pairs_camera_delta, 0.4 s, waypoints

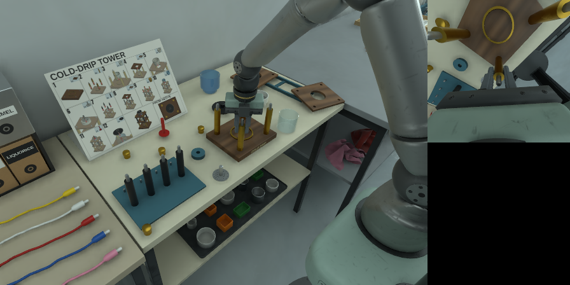R 90 -45 921, -1 75 66, 100 5 -5, 21. Base. Camera 690, 1 -75 -66

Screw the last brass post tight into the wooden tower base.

position x=+1 y=+1 z=-2 rotation rx=-0.3 ry=+38.0 rz=+33.6 grip=-6 | base forward=+0 left=-1 turn_left=+0.0
